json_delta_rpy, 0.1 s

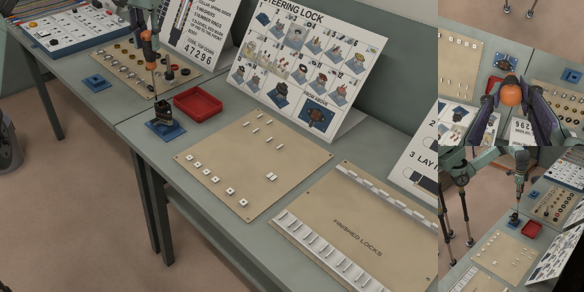R 667 9 255, 0 0 -100, -19 98 0, 31. Base. Camera 154 -678 682, 55 49 -68, 66 -75 0

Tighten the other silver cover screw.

{"arm": {"position": {"x": 0.2, "y": -0.3, "z": -0.3}, "rotation": {"roll": 0.0, "pitch": 0.0, "yaw": 12.9}, "grip": 0.18}}
